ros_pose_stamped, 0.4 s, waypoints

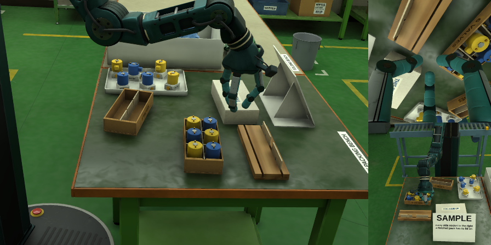R 595 7 98, 0 -1 -100, -96 -27 0, 27, tips 0 -22 153, 19 11 152, -19 11 153. Base. Camera 570 -986 586, -9 87 -49, 99 14 7
pose: {position: {x: 0.5952, y: 0.0072, z: 0.0981}, orientation: {x: 0.797, y: -0.604, z: 0.000, w: 0.003}}
gripper: {position: 0.0272}
thumb: {thumb_x: 0.0000, thumb_y: -0.0220, thumb_z: 0.1528}
index: {index_x: 0.0191, index_y: 0.0110, index_z: 0.1524}
middle: {middle_x: -0.0188, middle_y: 0.0108, middle_z: 0.1528}
base: {forward: 0.0000, left: 0.0000, turn_left: 0.000}

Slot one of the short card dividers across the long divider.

pose: {position: {x: 0.6618, y: 0.0128, z: 0.0783}, orientation: {x: 0.779, y: -0.627, z: 0.002, w: 0.001}}
gripper: {position: 0.0275}
thumb: {thumb_x: 0.0000, thumb_y: -0.0218, thumb_z: 0.1528}
index: {index_x: 0.0188, index_y: 0.0113, index_z: 0.1524}
middle: {middle_x: -0.0195, middle_y: 0.0107, middle_z: 0.1528}
